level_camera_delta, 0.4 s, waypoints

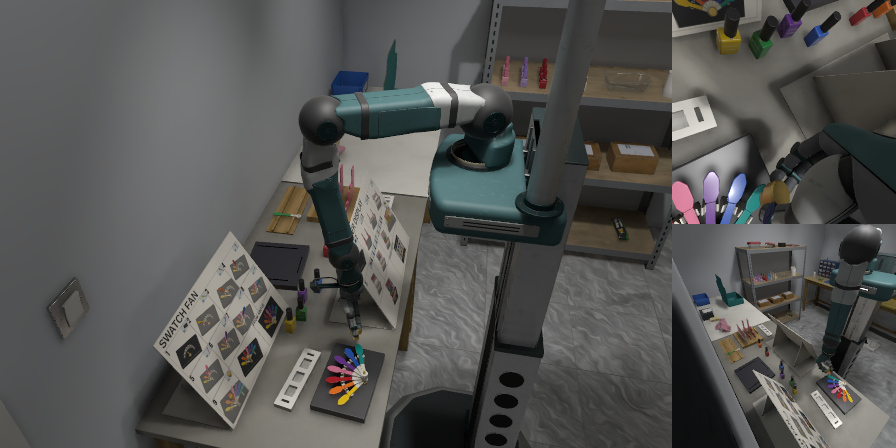R 22 1088 987, 17 80 -58, 5 58 82, 20, tips 16 29 124, 24 64 125, 6 64 125. Base. Camera 1193, -2 60 80, 100 3 0

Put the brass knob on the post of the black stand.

R501496478491435522485t502519494i499491497m500490496 B500500500
